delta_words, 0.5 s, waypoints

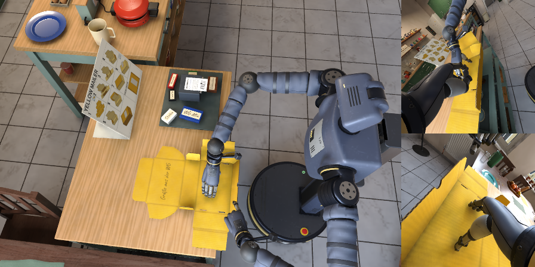R 28 1428 416, -2 100 0, -16 -1 -99, 96, tips 15 -12 123, 21 106 124, 4 106 125, -12 107 122, -27 102 104. L 114 1339 239, -7 97 22, 29 23 -93, 0, tips 33 -78 94, 28 -111 120, 5 -40 64, -10 -38 59, -22 -37 54. Base. Camera 2304, -2 90 43, 100 3 0

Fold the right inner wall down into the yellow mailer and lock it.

R right 1 down 13 away 2 tipaway 3 tipright 1 close 1t500501501i500499500m500503501r500499500l499501499 L left 115 up 10 away 25 tipnear 5 cw 15 tipright 5t500499500i500500501m500500500r500501500l500500500 B500500500
